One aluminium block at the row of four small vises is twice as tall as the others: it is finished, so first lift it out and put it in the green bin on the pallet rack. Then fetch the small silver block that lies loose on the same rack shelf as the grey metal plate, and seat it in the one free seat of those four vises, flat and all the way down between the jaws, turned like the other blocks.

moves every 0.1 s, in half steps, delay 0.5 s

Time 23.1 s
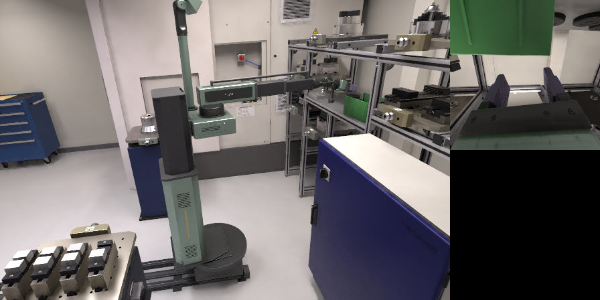C524 R693595674592532520473519594063e623580658

R487500587404470478500
R491498590404470476500
R495494590404470476500
R494492594404470474500
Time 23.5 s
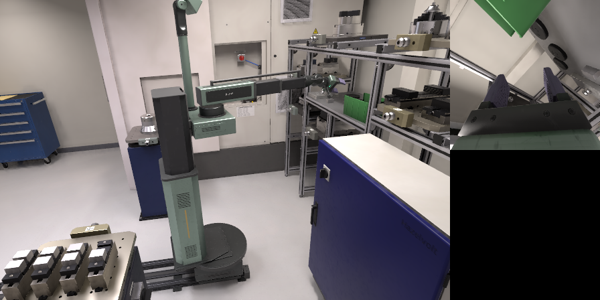C524 R683595695592532522462583540063e615580673

R494488602404472472500
R493484606406472472500
R492482600414476473500
R491482592424478474500
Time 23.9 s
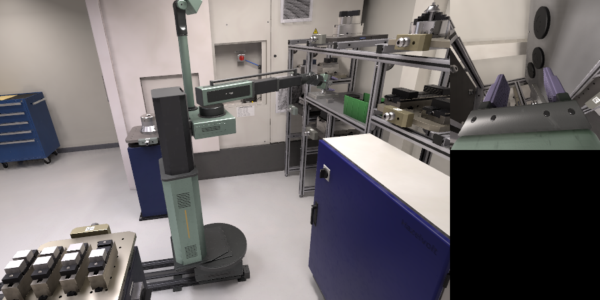C524 R680595714593532519477590463063e613580691

R490484575440482478500
R492486557455488483500
R495492532477494492500
R499498510494498497500
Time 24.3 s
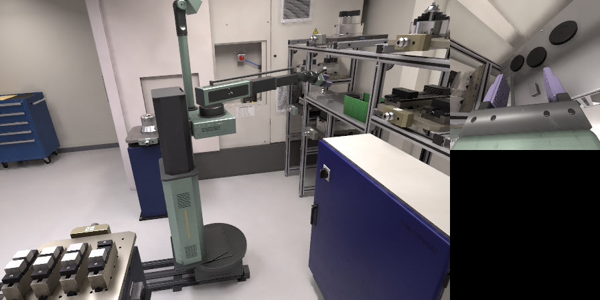C524 R679592737595526518505543410063e612580711

hold
hold
hold
hold
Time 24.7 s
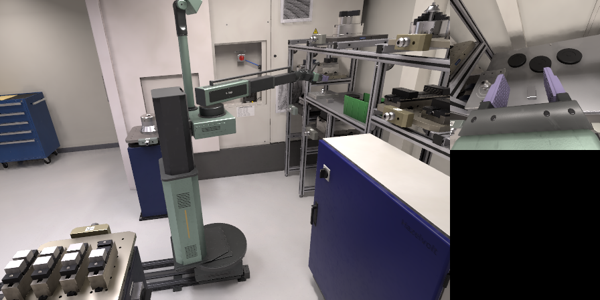C524 R677590751596521519519503402063e611580726

R500502498
R500512500e500512500
R500526500e500528500
R500540500e500538500
R500550500e502542500
R500558500e502544500
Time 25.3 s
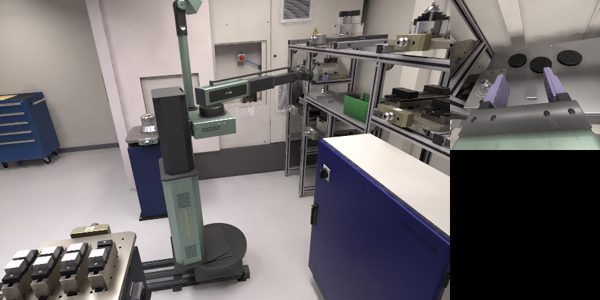C524 R677589752596520519520500402063e611580727

R500556500e502544500
R500550500e502542500
R500550500e502542500
R500550500e502542500
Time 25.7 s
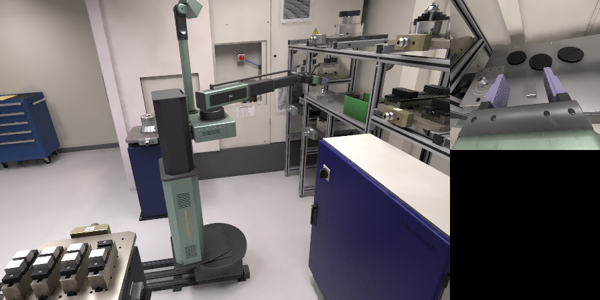C524 R677596752596520519520500402063e611585727

R500550500e500542500
R500550500e502542500
R500548500e500542500
R500548500e500544500
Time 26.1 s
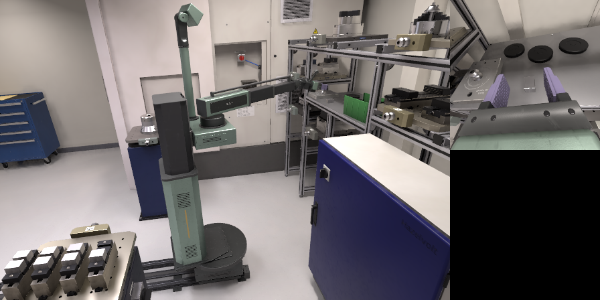C524 R677607752596522519520500402063e611595727

R500542500e500544500
R500530500e500536500
R500514500
hold
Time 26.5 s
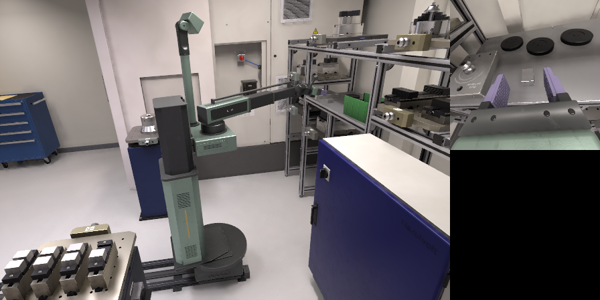C524 R677617752596522519520500402063e611605727

hold
hold
hold
hold
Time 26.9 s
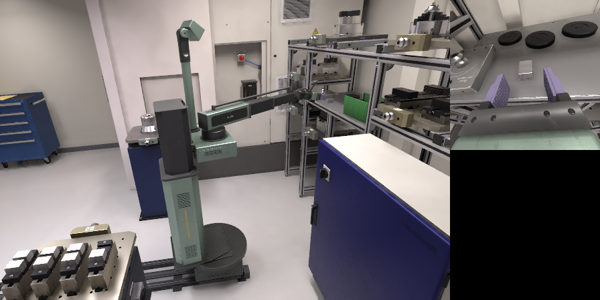C524 R677624752596520519520500402063e611614727

hold
R520510504498500504503
R541518508497500510500
R553522511497500514500
R551520511497500514496
R543518510499500512500
R535518510499500510500
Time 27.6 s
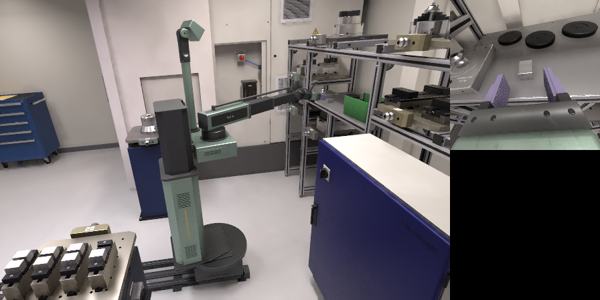C524 R677624752596520519520500402063e611614727

R527514507499498508506
R520510504
R510504501500500502500
hold
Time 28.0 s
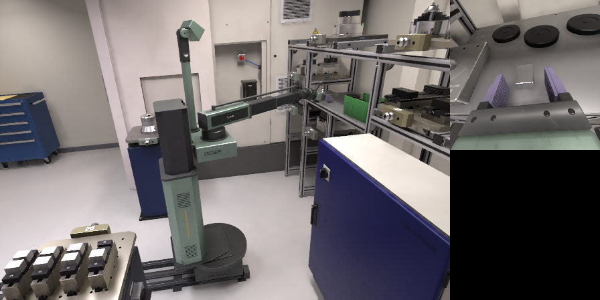C524 R686628754594528519520499402066e622614730

R500500500
R500502500500500500460
R500500500500500500460
R500500500500500500460
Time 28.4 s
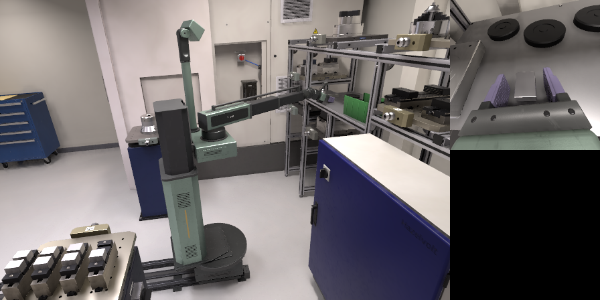C524 R694631756592534519520500402062e629615732

hold
hold
R500500500500500500460
R500500500500500500466
hold
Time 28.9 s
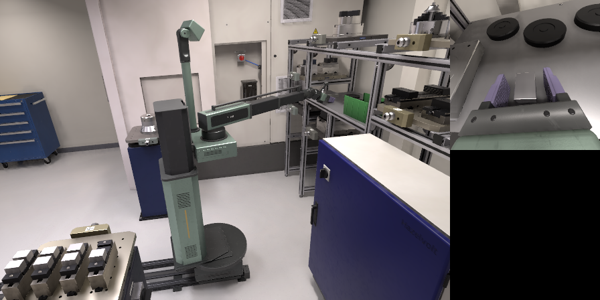C524 R694631756592535519520500402062e629614732

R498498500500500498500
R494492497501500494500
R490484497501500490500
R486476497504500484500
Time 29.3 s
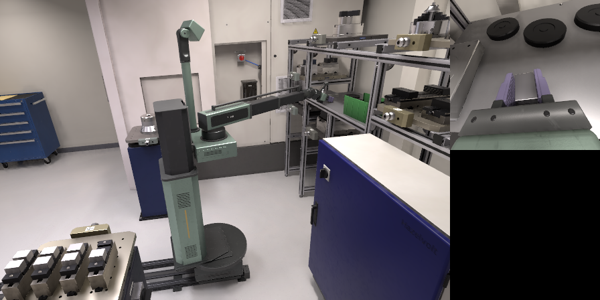C524 R694631756592535519520500402034e629614732

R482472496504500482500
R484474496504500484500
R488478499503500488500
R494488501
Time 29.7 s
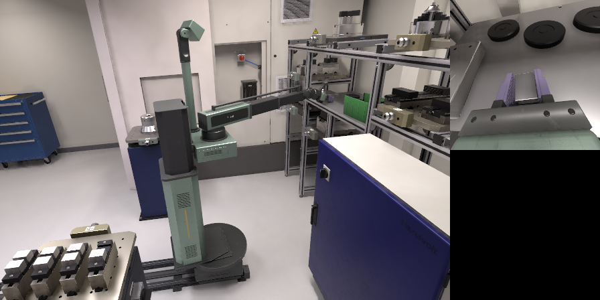C524 R694630756593532519520499402034e629614732

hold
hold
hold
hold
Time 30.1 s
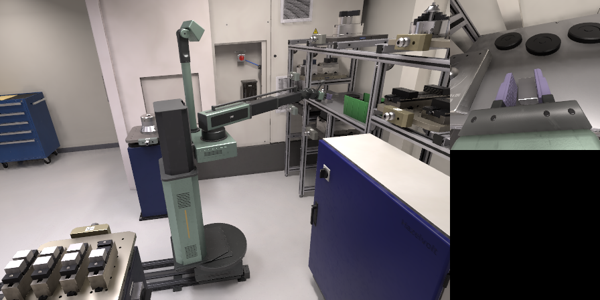C524 R690625755596521520520500402034e624615731

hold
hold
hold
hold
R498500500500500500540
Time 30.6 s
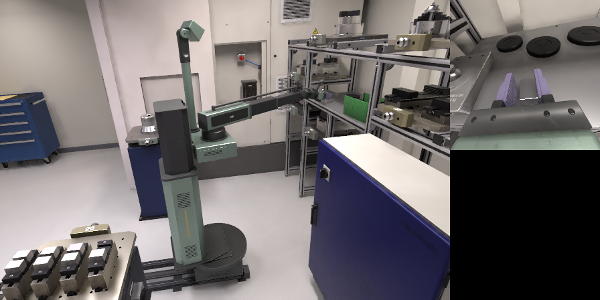C524 R690624755596519520520500402034e623615731

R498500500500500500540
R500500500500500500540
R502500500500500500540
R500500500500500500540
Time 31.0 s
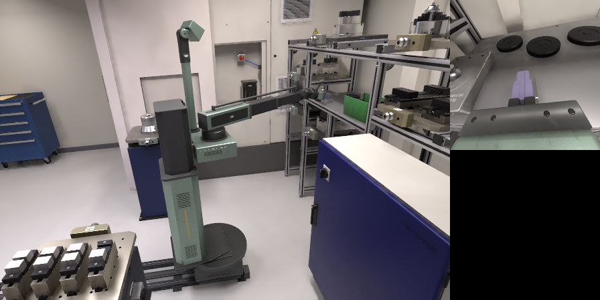C524 R690624755596519520520500402000e623615731

R500500500500500500527
hold
hold
hold
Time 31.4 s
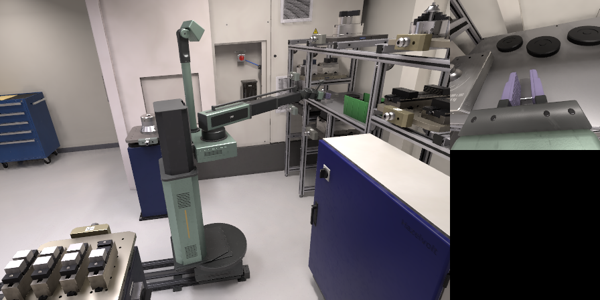C524 R690624755596519520520500402028e623615731

hold
R510516499497502510500
R520532498496502520500
R520534500496502520500
R514526501496500516460
R506514501499500510460
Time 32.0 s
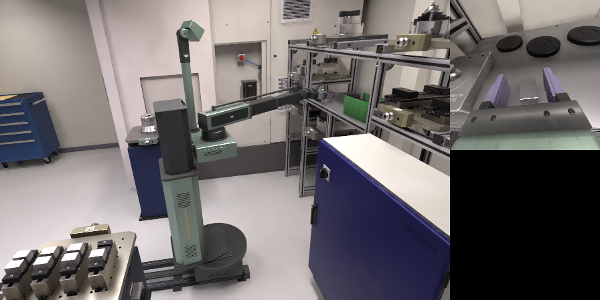C524 R690624755596519520520500402062e623615730

R502506500500500504460
R500502500500500502500
R500500500500500502460
R500500500500500500460
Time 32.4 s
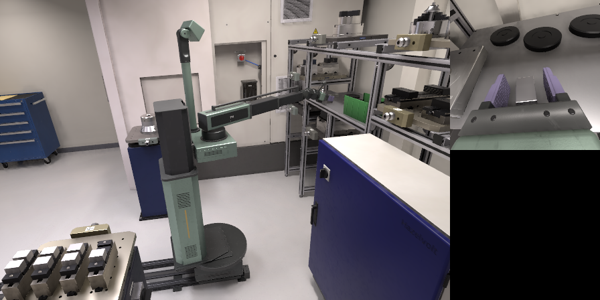C524 R693629755594529518519500402062e627615731

R500498500500500500466
R500500500
R498496498500500498500
R490486497501500490500
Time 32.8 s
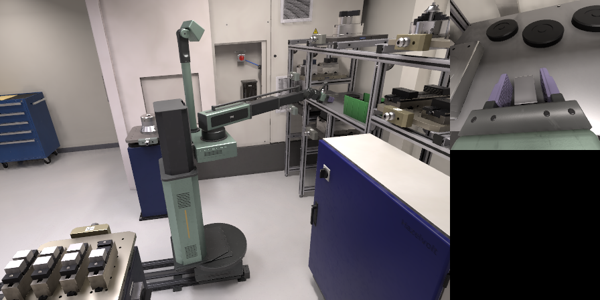C524 R694631755592534518519500402052e628615732

R482472496504502482500
R478466496504500478500
R480468498504498480500
R488480499503500488500
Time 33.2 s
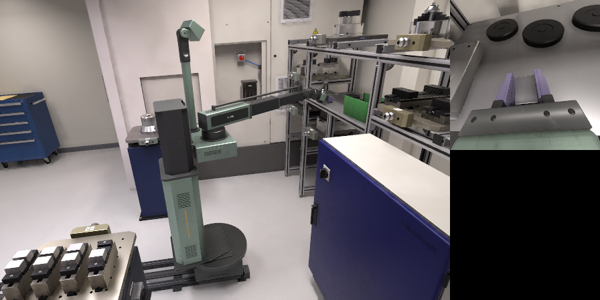C524 R694631755592534518519500402034e629614732

hold
hold
hold
R497500470500502500500
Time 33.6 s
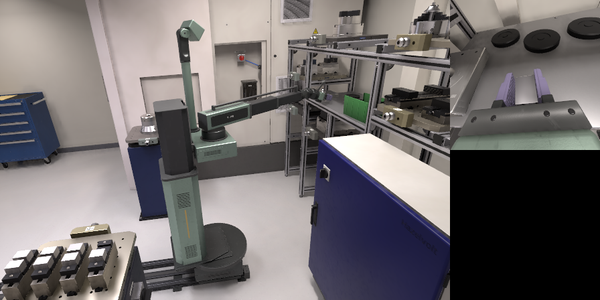C524 R691626754595524518519500402034e624614731

R495500435500504502500
R490502400500508502500
R486504378500510502500
R485504370500512502500
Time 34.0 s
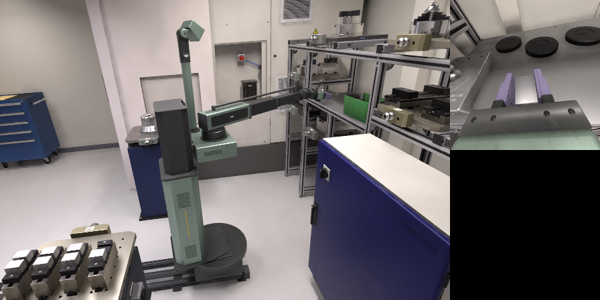C524 R689624754596519518519500402034e622615730

R483502370500512502500
R483504370500512502500
R483504370500512502500
R483502372500512502500
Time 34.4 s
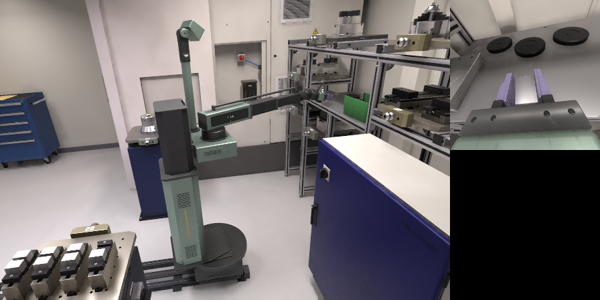C524 R688624745597519516517500401034e620614720

R485502376500512502500
R486502380500512502500
R486502386500512502500
R484500384500512500500
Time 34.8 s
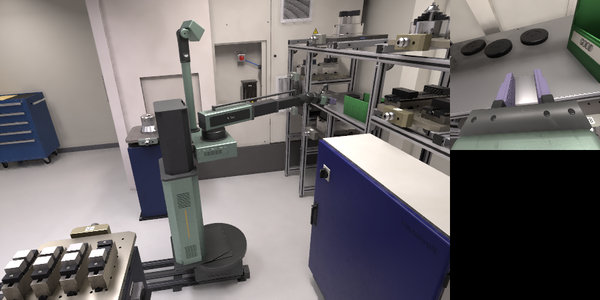C524 R684625716598521508508500400034e614615697

R482500378500514500500
R481500371500514500500
R479500371500512500500
R477498371498512500500
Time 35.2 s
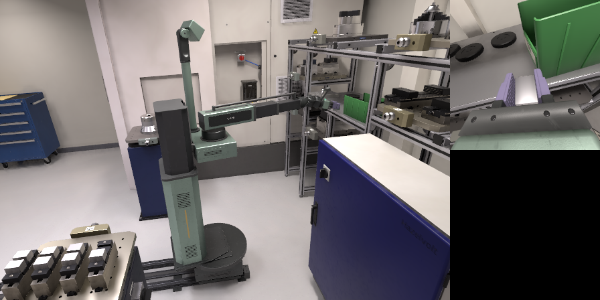C524 R680625685598522499499500400034e610615676

R475498371498514500500
R475496371498514498500
R475496371500514498500
R473498371500514500500
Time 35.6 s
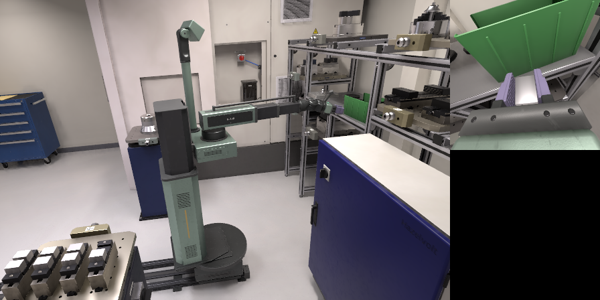C524 R677625661597522491490500400034e605615656

R471500372500516500500
R465502372500518502500
R461506373500520504500
R457512375501522506500
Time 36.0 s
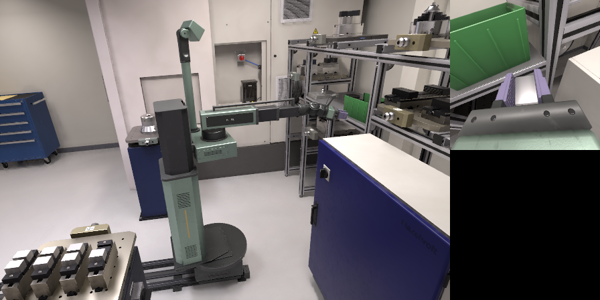C524 R671625633596522482481500402034e599615635

R454516379505524509500
R453518389505522511500
R456518403505520511500
R462516424505518509500
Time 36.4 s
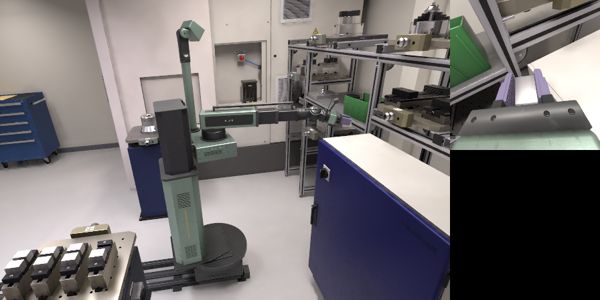C524 R664625601593521470469500405034e593615616

R469514445505514509500
R483508470
hold
hold
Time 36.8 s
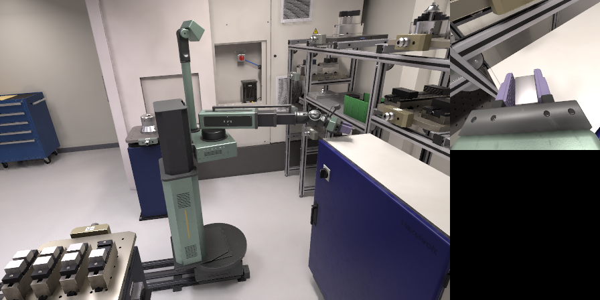C524 R655628577587527458456500410034e587615600

R502500500500502500500
hold
hold
hold
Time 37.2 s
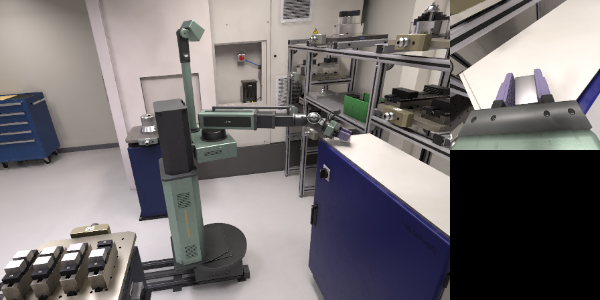C524 R647631561580533449446500416034e584615592

R500508502e498508500
R500520502e498520500
R500524500e498524500
R500516500e500516498
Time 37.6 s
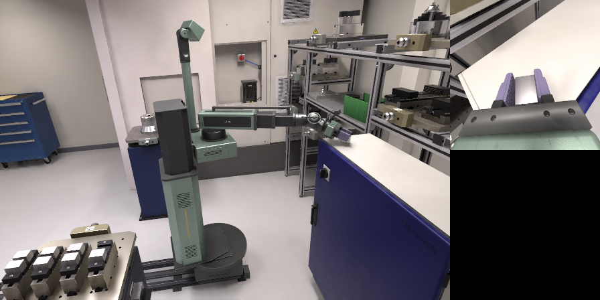C524 R647631561579533449445500416034e584615592

hold
hold
R500498500500500500536
hold
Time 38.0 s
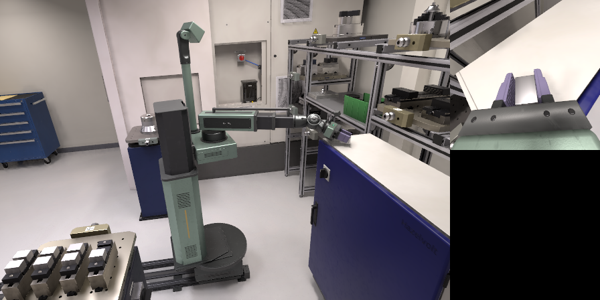C524 R647634562579533449445500416034e584617592

R500500500
hold
hold
hold
hold
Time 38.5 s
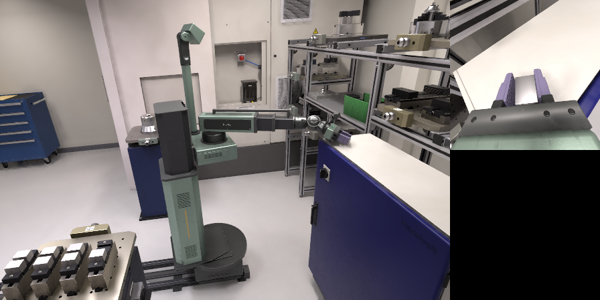C524 R647635562579533449445500416034e584619592

hold
R500498500
R500490500e500488500
R500474500e500472500
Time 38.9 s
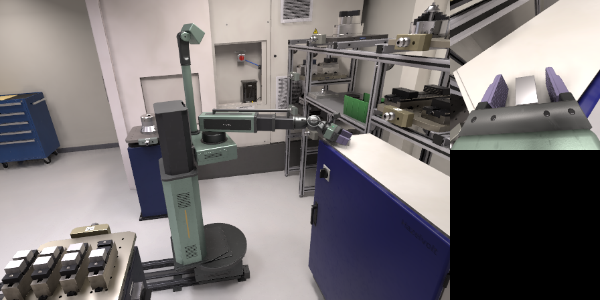C524 R647635562579533449445500416070e584619592

R500458500e498462500
R500448500e498456500
R500444500e496456500
R500448500e498456500
R500450500e498458500
R500450500e498458500
